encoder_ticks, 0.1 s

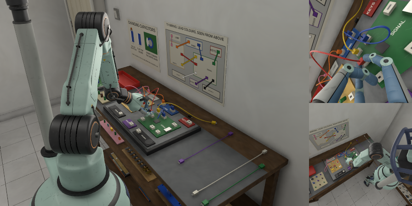R joints -52 41 119 73 -42 150, 435 329 77, 73 -4 -68, -68 -6 -73, 24, tips 0 28 103, 15 6 144, -15 4 145. Torso joints 320. Base. Camera -115 -676 758, 43 76 -49, 84 -53 -8
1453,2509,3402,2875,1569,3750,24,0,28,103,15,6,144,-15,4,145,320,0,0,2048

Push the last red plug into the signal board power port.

1453,2515,3398,2873,1569,3751,9,0,28,102,-1,4,136,2,3,137,320,0,0,2048
